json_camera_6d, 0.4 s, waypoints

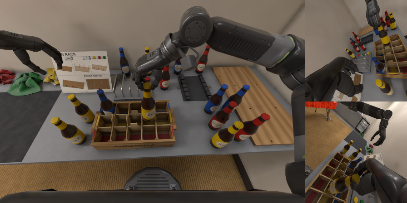R -18 -53 422, -5 58 81, -100 -6 -1, 19, tips 15 31 124, 21 65 126, 4 64 126, -12 58 122, -28 60 109. L -379 -124 443, 7 57 82, -82 50 -28, 40, tips 15 -19 125, 21 -74 125, 4 -74 126, -13 -75 122, -28 -76 110. Base. Head 0 52. Camera 1420, 0 -61 -79
{"right": {"position": [-0.018, -0.053, 0.422], "rotation": [-0.044, 0.813, -0.580, -0.998, -0.063, -0.012], "gripper": 0.019, "thumb": [0.015, 0.031, 0.124], "index": [0.021, 0.065, 0.126], "middle": [0.004, 0.064, 0.126], "ring": [-0.012, 0.058, 0.122], "little": [-0.028, 0.060, 0.109]}, "left": {"position": [-0.379, -0.124, 0.443], "rotation": [0.568, 0.651, -0.504, -0.820, 0.502, -0.277], "gripper": 0.040, "thumb": [0.015, -0.019, 0.125], "index": [0.021, -0.074, 0.125], "middle": [0.004, -0.074, 0.126], "ring": [-0.013, -0.075, 0.122], "little": [-0.028, -0.076, 0.110]}, "base": [0.000, 0.000, 0.000], "head": [0.001, 0.900]}

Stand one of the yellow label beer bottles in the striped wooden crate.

{"right": {"position": [-0.018, -0.049, 0.431], "rotation": [-0.044, 0.813, -0.580, -0.998, -0.063, -0.012], "gripper": 0.004, "thumb": [0.017, 0.046, 0.119], "index": [0.020, 0.055, 0.123], "middle": [0.005, 0.057, 0.123], "ring": [-0.013, 0.058, 0.122], "little": [-0.028, 0.060, 0.109]}, "left": {"position": [-0.379, -0.124, 0.443], "rotation": [0.568, 0.651, -0.503, -0.820, 0.501, -0.277], "gripper": 0.040, "thumb": [0.015, -0.020, 0.125], "index": [0.021, -0.074, 0.125], "middle": [0.004, -0.074, 0.126], "ring": [-0.013, -0.075, 0.122], "little": [-0.028, -0.076, 0.110]}, "base": [0.000, 0.000, 0.000], "head": [-0.002, 0.900]}
